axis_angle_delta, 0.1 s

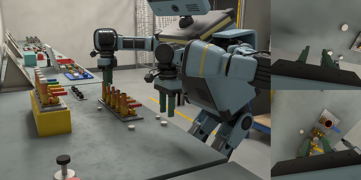R 484 -103 117, -1 0 -100, -69 -72 0, 36. L 405 316 90, 0 0 -100, 2 -100 0, 44. Base. Camera 877 1118 408, -39 -89 -25, -91 40 -1

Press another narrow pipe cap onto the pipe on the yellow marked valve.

right position: 0.0 0.0 0.5
left position: 0.0 0.0 0.0
base: 0.0 0.0 0.0
